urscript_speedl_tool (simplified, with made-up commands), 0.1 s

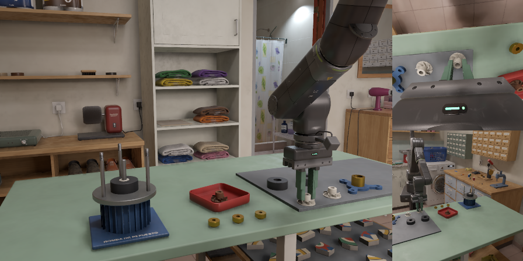R 268 286 782, 0 100 0, -94 0 -34, 20. Camera 318, 0 16 99, 100 1 0

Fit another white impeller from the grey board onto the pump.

speedl(in_tool([0.001, -0.005, -0.061, 0.00, 0.00, 0.00]), a=5)
rq_move(219)
